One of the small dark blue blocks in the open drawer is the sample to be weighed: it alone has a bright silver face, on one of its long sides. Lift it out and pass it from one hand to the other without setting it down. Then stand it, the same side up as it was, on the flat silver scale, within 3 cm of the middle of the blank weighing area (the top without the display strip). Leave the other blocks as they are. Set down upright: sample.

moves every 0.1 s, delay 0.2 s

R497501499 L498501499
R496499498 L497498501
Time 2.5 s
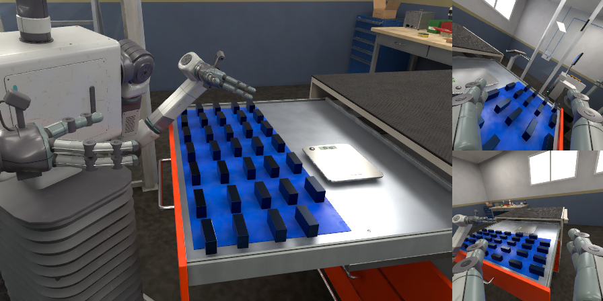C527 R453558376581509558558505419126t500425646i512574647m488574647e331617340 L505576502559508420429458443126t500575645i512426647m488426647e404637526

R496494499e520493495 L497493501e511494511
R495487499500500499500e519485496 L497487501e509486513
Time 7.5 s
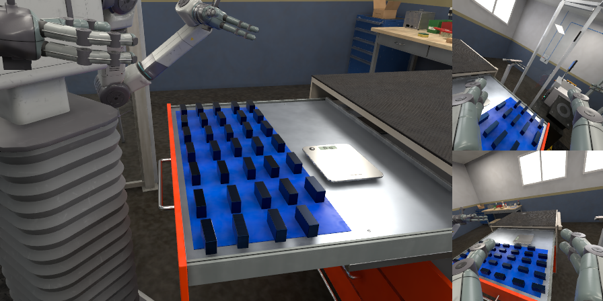C527 R460523378586514550548511413104t500439646i512560647m488560647e311529327 L505531502559508420429459443126t500575645i512426647m488426647e396589539

R501514498502509505500t500506500i500489500m500489500
R500513498502506504500t500507500i500489500m500489500
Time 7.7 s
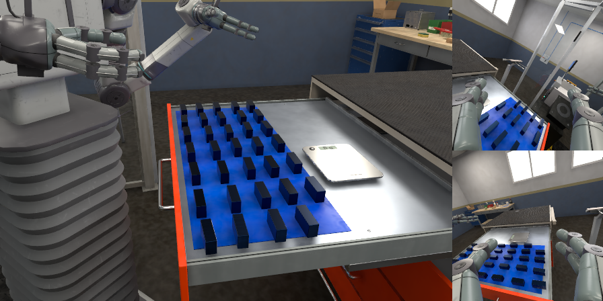C527 R462527379589517543541514410096t500441646i512555647m488555647e313526325 L505531502559508420429459443126t500575645i512426647m488426647e396589539

R500513500501505504500t500508500i500488500m500488500
R503513500501506505500t500509500i500488500m500488500
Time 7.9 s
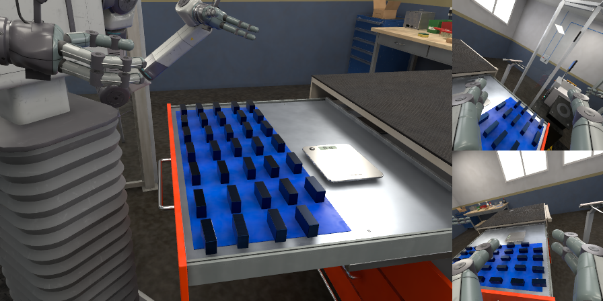C527 R463530380591520536532518407083t500446646i512546647m488546647e315520324 L505531502559508420429459443126t500575645i512426647m488426647e396589539

R507515501502509507500t500509500i500488500m500488500
R510518502503512508500t500509500i500495500m500495500
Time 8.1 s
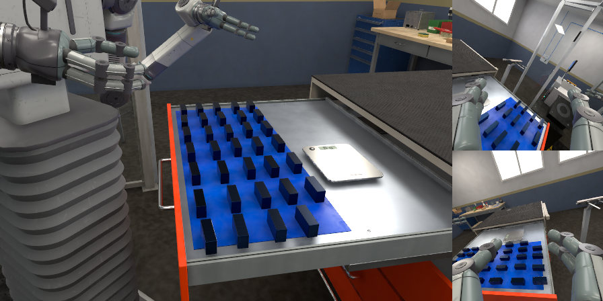C527 R464533381592522532528520406072t500451646i512539647m488539647e317516323 L505531502559508420429459443126t500575645i512426647m488426647e396589539

R511520503503515509500t500509500i500495500m500495500
R510521505503516510500t500511500e565522496
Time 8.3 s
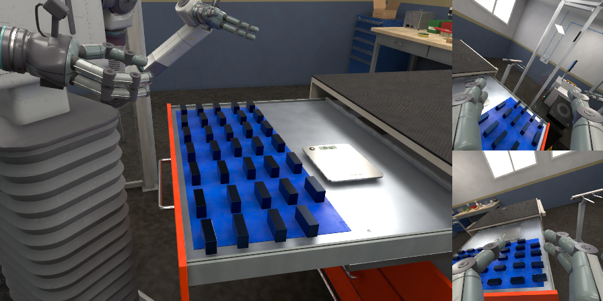C527 R467537382593527526520523405059t500456646i512532647m488532647e321515322 L505531502559508420429459443126t500575645i512426647m488426647e396589539

R509522507504516509500t500502499i500496499m500496499e567521499
R509523507504515509500t500511498i500490498m500490498e569522504
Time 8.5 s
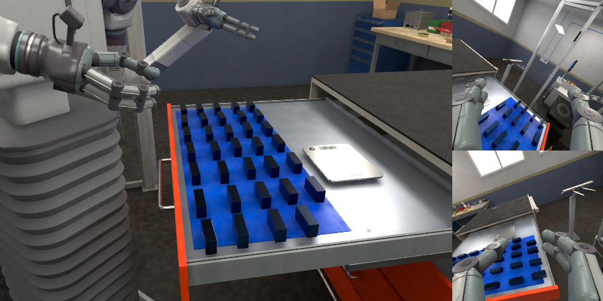C527 R470541383593533516508526404052t500462646i512531647m488531647e328519321 L505531502559508420429459443126t500575645i512426647m488426647e396589539

R509524508503515510500t500504500i500499500m500499500e570522507
R509524508503516510500t500508499i500496499m500496499e573516511
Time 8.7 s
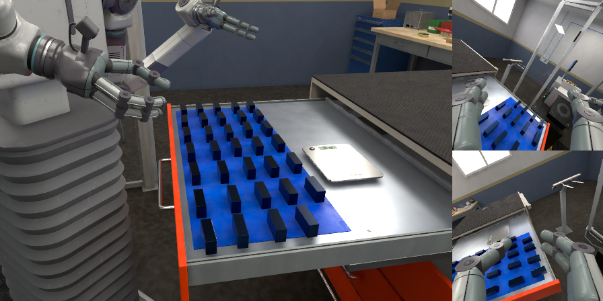C527 R472546384592538507495529404047t500465645i512528646m488528646e336522320 L505531502559509420429459443126t500575645i512426647m488426647e396589539

R509524508503516510500t500500501i500504501m500504501e571514514
R509524508503515510500e568515518
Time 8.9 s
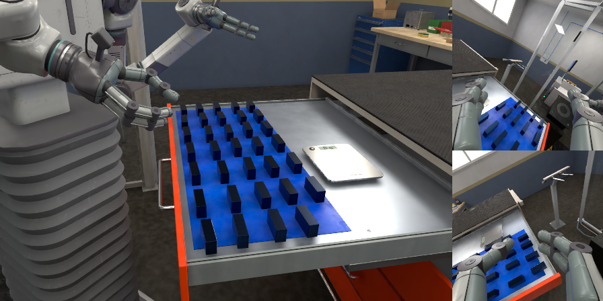C527 R475551386589545498482530406038t500470645i512525646m488525646e345526321 L505531502559508420429459443126t500575645i512426647m488426647e396589539

R508524508503515510500i500504501m500504501
R507524507503515509500
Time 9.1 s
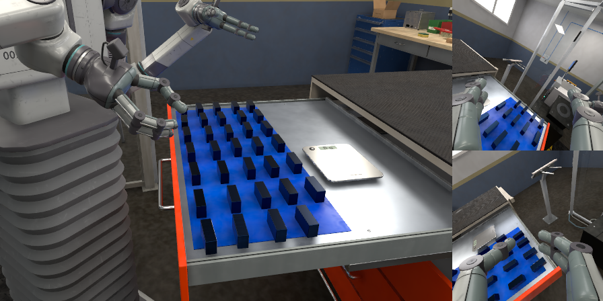C527 R477557388585552489469531410038t500471645i512526646m488526646e355528322 L505531502559508420429459443126t500575645i512426647m488426647e396589539

R507524508503515509500
R507524508503515509500
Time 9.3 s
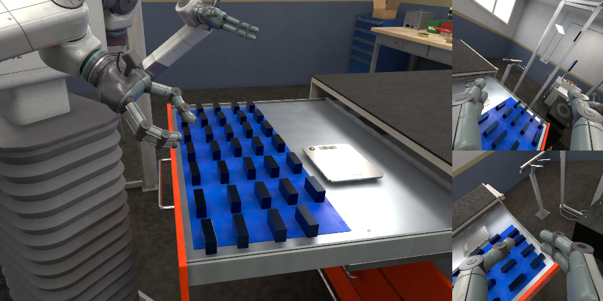C527 R480562390579558481457530415041t500470646i512528647m488528647e365531325 L505531502559509420429459443126t500575645i512426647m488426647e396589539

R507524509503515510500
R507524509503515510500
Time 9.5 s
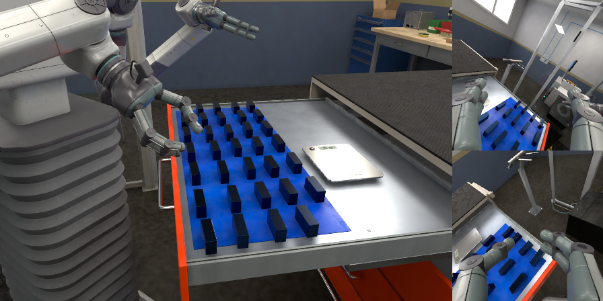C527 R481567391572564473445529421042t500470646i512529647m488529647e373534329 L505531502559508420429459443126t500575645i512426647m488426647e396589539

R507524510503515509500e548504536
R506524510503514509500e545497535
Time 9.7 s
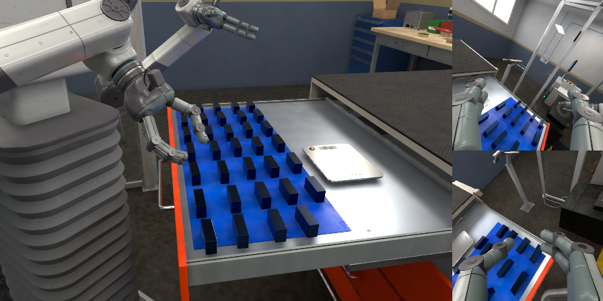C527 R483571393566569469437527427042t500470646i512529647m488529647e381537334 L505531502559508420429459443126t500575645i512426647m488426647e396589539

R505524509504514509500e543495536
R504525509504515509500e541496538
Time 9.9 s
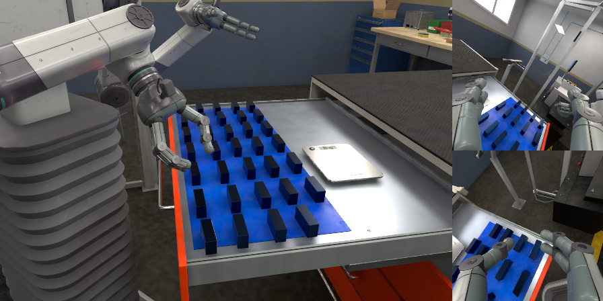C527 R485578396554575462425523437042t500470646i512529647m488529647e389538339 L505531502559508420429459443126t500575645i512426647m488426647e396589539

R504524510503515509500e539497540
R504524511503515509500e537496542
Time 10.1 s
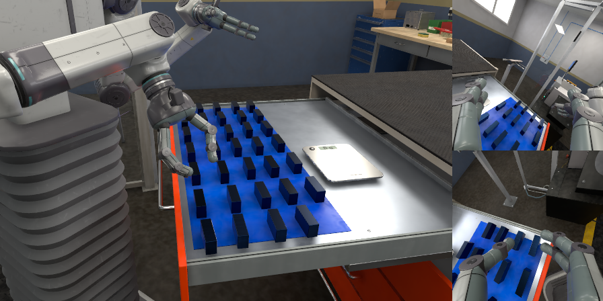C527 R486582397547579460419520444042t500470646i512529647m488529647e395537344 L505531502559508420429459443126t500575645i512426647m488426647e396588539

R503525511504515510500e534498543
R502526511504514509500e531500544
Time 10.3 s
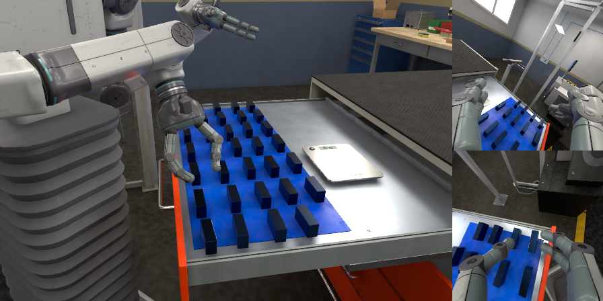C527 R487588399537582457412515454042t500470646i512529647m488529647e401536349 L505531502559508420429459443126t500575645i512426647m488426647e396588539

R501530514503512508500e528504546
R500531515502509506500e524508546
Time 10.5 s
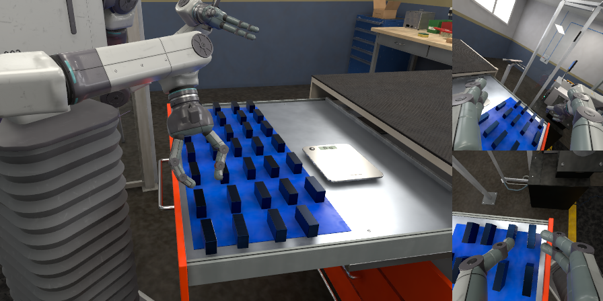C527 R488595402522587455406507468042t500470646i512529647m488529647e406535355 L505531502559508420429459443126t500575645i512426647m488426647e396588539

R498528513501505503500
R497520510501502500500
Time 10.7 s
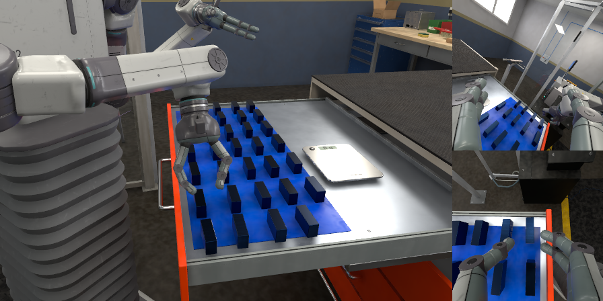C527 R489601406513588455403502476042t500470646i512529647m488529647e410535361 L505531502559509420429459443126t500575645i512426647m488426647e396588539

R497511505
hold
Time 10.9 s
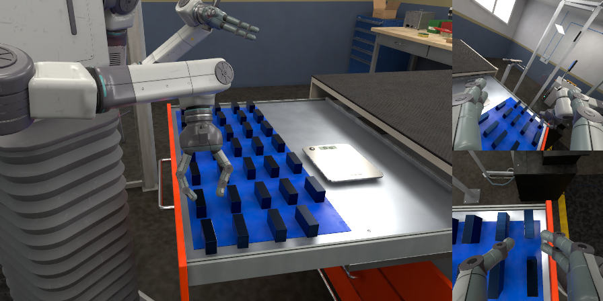C527 R488607409510589455402501479042t500470646i512529647m488529647e412537365 L505531502559509420429459443126t500575645i512426647m488426647e396589539

hold
hold
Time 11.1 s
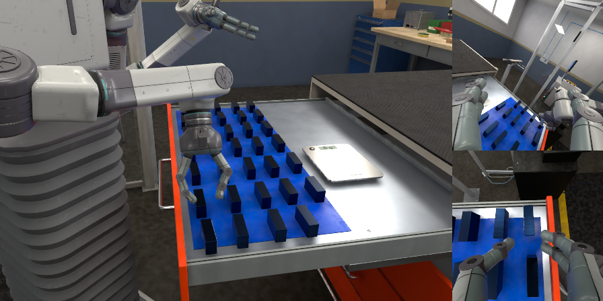C527 R488609410510589456402501480042t500470646i512529647m488529647e412539367 L505531502559508420429459443126t500575645i512426647m488426647e396589539

R498506497
R498512494500499500500
R498518491500499501500
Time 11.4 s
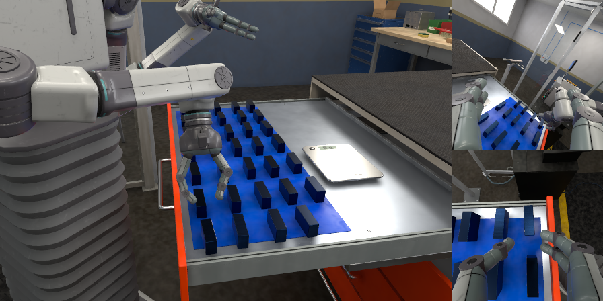C527 R488609409510589456402501480042t500470646i512529647m488529647e412539367 L505531502559508420429459443126t500575645i512426647m488426647e396589539

R498523488
R499523488
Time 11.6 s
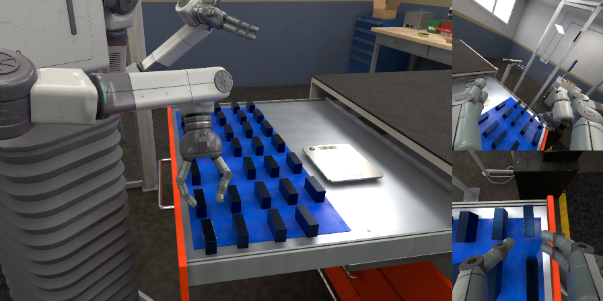C527 R488611408510589456402501479042t500470646i512529647m488529647e411540366 L505531502559508420429459443126t500575645i512426647m488426647e396589539

R499520489
R499516492500499500500
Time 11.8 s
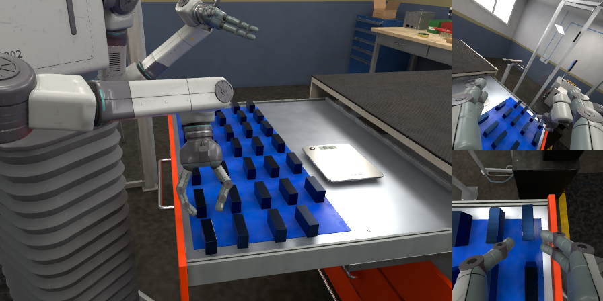C527 R488615407510589456402500479042t500470646i512529647m488529647e411542366 L505531502559508420429459443126t500575645i512426647m488426647e396589539

R499512494
hold
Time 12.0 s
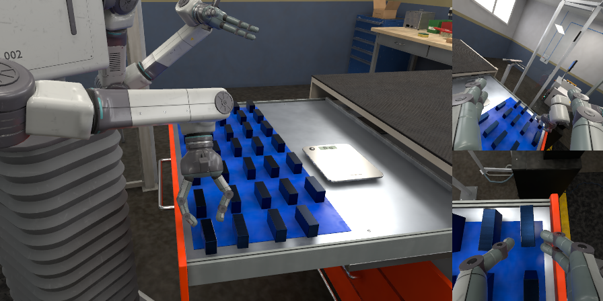C527 R489620404510589456402500479042t500470646i512529647m488529647e410543366 L505531502559508420429459443126t500575645i512426647m488426647e396589539

R498502498
hold
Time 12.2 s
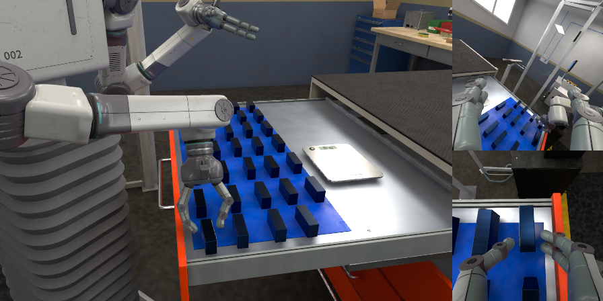C527 R489624402510589456402500478042t500470646i512529647m488529647e410544366 L505531502559508420429459443126t500575645i512426647m488426647e396589539

hold
hold
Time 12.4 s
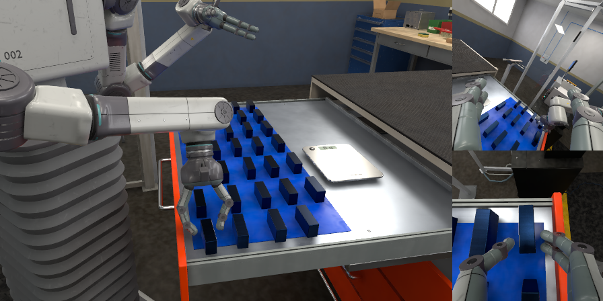C527 R489624402510589456402500478042t500470646i512529647m488529647e409544366 L505531502559508420429459443126t500575645i512426647m488426647e396589539

hold
hold
R497500500
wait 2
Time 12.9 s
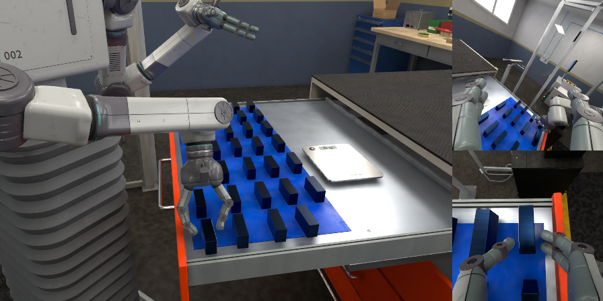C527 R489624402510589456402500478042t500470646i512529647m488529647e409544366 L505531502559508420429459443126t500575645i512426647m488426647e396589539

hold
Rt500506500i500494500m500494500 L498502499t500494500i500506500m500506500
Rt500512500i500489500m500489500 L500503498t500489500i500511500m500511500
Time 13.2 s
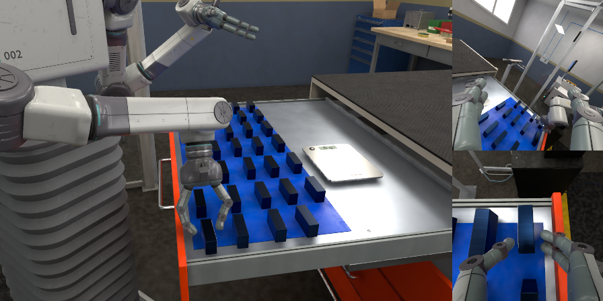C527 R488624402510589456402500478042t500470646i512529647m488529647e409544366 L505531502559508420429459443126t500575645i512426647m488426647e396589539

Rt500513500i500488500m500488500 L501504497501502500500t500488500i500512500m500512500
Rt500504499i500497499m500497499 L502505497502503499500t500490500i500511500m500511500
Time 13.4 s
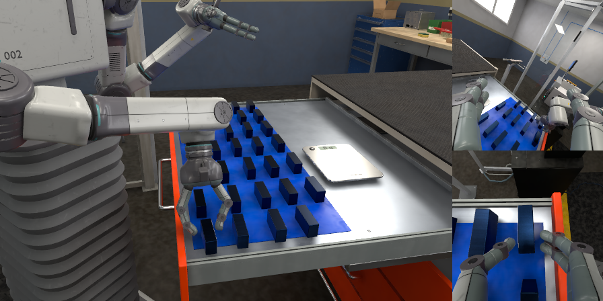C527 R488624402510589456402500478036t500473646i512526647m488526647e409544366 L505532501559508420429459443125t500572646i512430647m488430647e396589539

Rt500510496i500492497m500492497 L503506497503503499500t500493500i500511500m500511500
Rt500519491i500486494m500485494 L502505496503504499500t500495500i500511500m500511500
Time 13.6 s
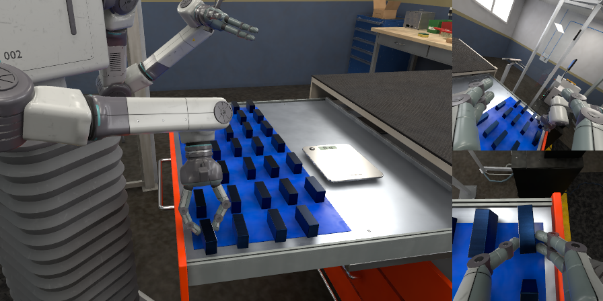C527 R488624402510589456402500478022t500480646i512519647m488519647e409544366 L506533500557509419428459444108t500563646i512438647m488438647e397589539

Rt500526487i500480492m500480492 L501505497504505498500t500495500i500511500m500511500
L502505497505505498500t500494500i500511500m500511500
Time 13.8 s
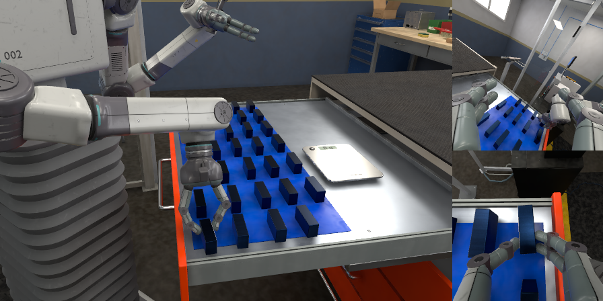C527 R488624402510589456402500478020t500482645i512518646m488519646e409544366 L508534500555511418426461445098t500559646i512444647m488444647e399589540

Rt500525488i500479492m500479492 L502505497504505499500t500492500i500511500m500511500
L502505496505506499500t500492500i500512500m500512500
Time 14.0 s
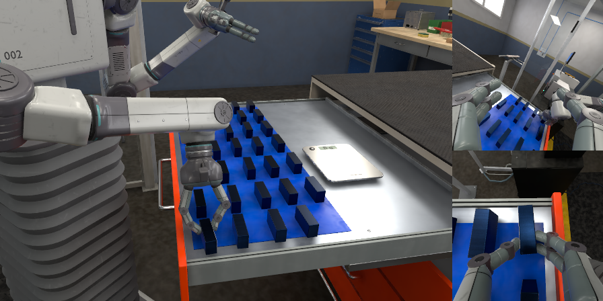C527 R488624402510589456402500478018t500483644i512518646m488518646e409544366 L508535499552513416423464447088t500556646i512451647m488451647e401588542

L502505496505506498500t500491500i500512500m500512500
R498498499 L502505496505506498500t500491500i500512500m500512500
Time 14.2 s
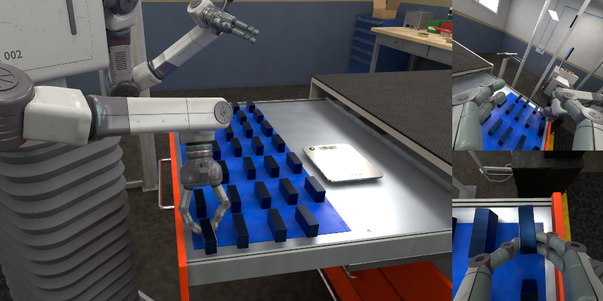C527 R488624402510589456402500478018t500483644i512518646m488518646e409544366 L509536498549516414421466449077t500551646i512458647m488458647e403588544

R498491499 L502505496505506498500t500491500i500505500m500505500
R498483499 L502505496505506498500t500491500i500506500m500506500
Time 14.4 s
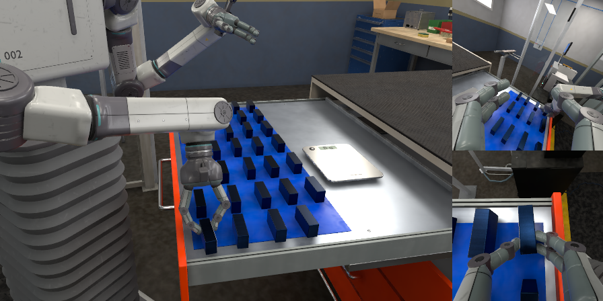C527 R488624402510589456402500478018t500483644i512518646m488518646e409544366 L510537497545518413418470451065t500546646i512465647m488465647e407587547

R498473500499499500500 L502505496505506498500t500489500
R498467500499496500500 L502505496505506499500t500499499i500502499m500502499
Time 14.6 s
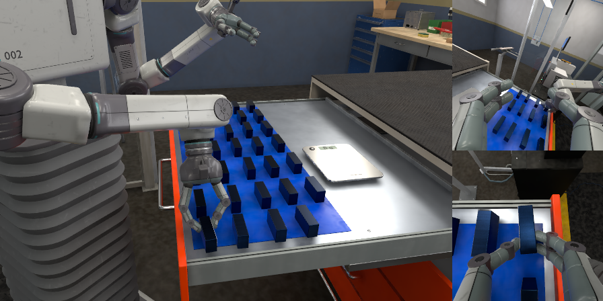C527 R489622402510589456402500478018t500483644i512518646m488518646e409544365 L511539496541521411416473454055t500541646i512469647m488469647e410586549

R498467499500490500500 L502505496505507499500t500492498i500508498m500508498
R497473499500484500500 L502505497505506498500t500497500i500501500m500501500
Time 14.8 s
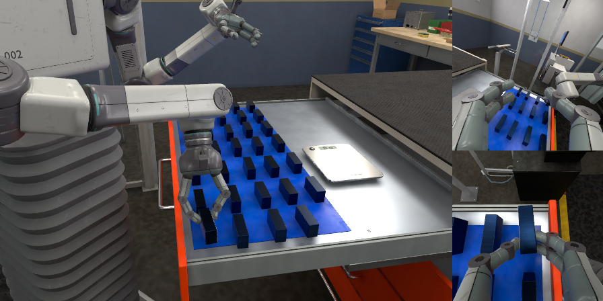C527 R488615402511589456403500476018t500483644i512518646m488518646e410541364 L512540495537525410413475457046t500535646i512471647m488471647e412585551

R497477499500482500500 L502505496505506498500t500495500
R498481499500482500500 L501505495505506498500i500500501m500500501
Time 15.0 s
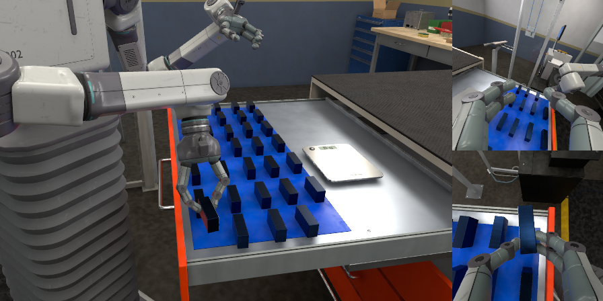C527 R488608402515589457405500467018t500483644i512518646m488518646e409537361 L513541494533528410411478461041t500533645i512475646m488475646e416584554

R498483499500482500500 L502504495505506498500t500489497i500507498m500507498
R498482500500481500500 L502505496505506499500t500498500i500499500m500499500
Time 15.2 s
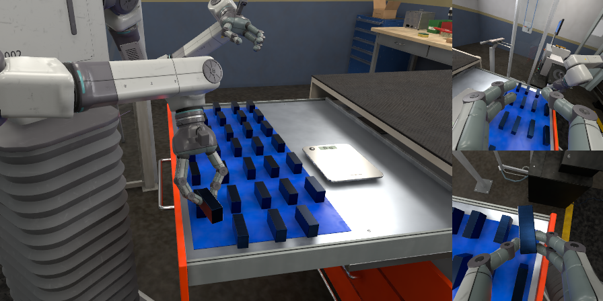C527 R488604402521589460411500454018t500483644i512518646m488518646e408534357 L514542493529531409409480464040t500531645i512474647m488474647e419583555

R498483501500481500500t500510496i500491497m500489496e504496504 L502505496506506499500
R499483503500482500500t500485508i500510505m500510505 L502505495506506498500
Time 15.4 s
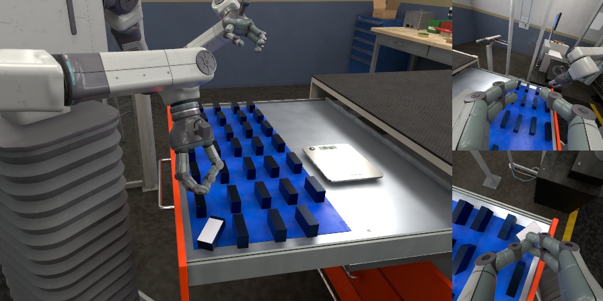C527 R488600402526589463418500442000t500499637i512505641m488505641e406531353 L515543492525534409407483468032t500526644i512477646m488477646e422582557

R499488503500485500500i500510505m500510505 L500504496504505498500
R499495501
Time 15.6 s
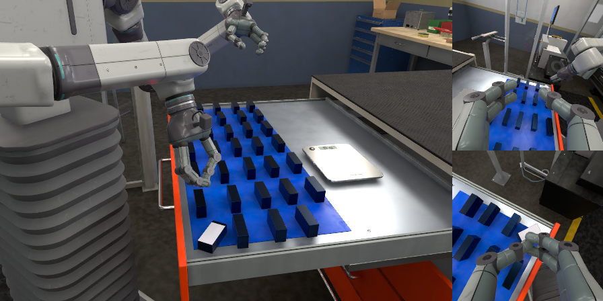C527 R489596403531589467428500431000t500499638i512505642m488505642e404529350 L516545491521538410405485471036t500527645i512474646m488474646e425580559

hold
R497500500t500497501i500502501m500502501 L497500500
